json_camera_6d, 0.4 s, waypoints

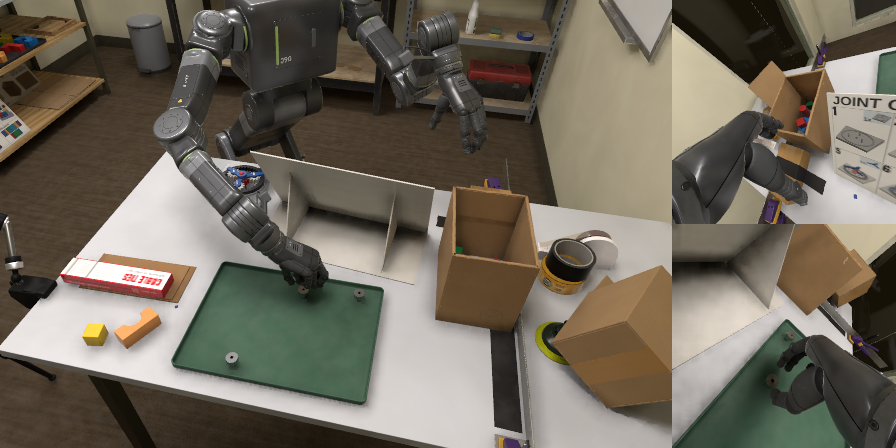R -74 128 1061, -2 74 68, 100 4 -1, 34, tips 15 22 124, 24 70 125, 6 72 125, -10 40 65, -21 39 59. L 257 -196 1062, -2 74 68, -55 -57 61, 96, tips 15 12 123, 21 -106 124, 4 -106 125, -13 -107 122, -28 -104 102. Base. Camera 871, 2 -74 -67
{"right": {"position": [-0.074, 0.128, 1.061], "rotation": [0.036, -0.676, 0.736, 0.999, 0.039, -0.014], "gripper": 0.034, "thumb": [0.015, 0.022, 0.124], "index": [0.024, 0.070, 0.125], "middle": [0.006, 0.072, 0.125], "ring": [-0.010, 0.040, 0.065], "little": [-0.021, 0.039, 0.059]}, "left": {"position": [0.257, -0.196, 1.062], "rotation": [-0.833, 0.360, -0.420, -0.553, -0.571, 0.606], "gripper": 0.096, "thumb": [0.015, 0.012, 0.123], "index": [0.021, -0.106, 0.124], "middle": [0.004, -0.106, 0.125], "ring": [-0.013, -0.107, 0.122], "little": [-0.028, -0.104, 0.102]}, "base": [0.000, 0.000, 0.000]}

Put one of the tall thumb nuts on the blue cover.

{"right": {"position": [-0.074, 0.129, 1.062], "rotation": [0.036, -0.674, 0.738, 0.999, 0.038, -0.014], "gripper": 0.035, "thumb": [0.015, 0.022, 0.124], "index": [0.024, 0.072, 0.125], "middle": [0.006, 0.072, 0.126], "ring": [-0.011, 0.040, 0.066], "little": [-0.021, 0.039, 0.059]}, "left": {"position": [0.258, -0.196, 1.062], "rotation": [-0.833, 0.360, -0.420, -0.553, -0.572, 0.606], "gripper": 0.096, "thumb": [0.015, 0.012, 0.123], "index": [0.021, -0.106, 0.124], "middle": [0.004, -0.106, 0.125], "ring": [-0.013, -0.107, 0.122], "little": [-0.028, -0.104, 0.102]}, "base": [0.000, 0.000, 0.000]}
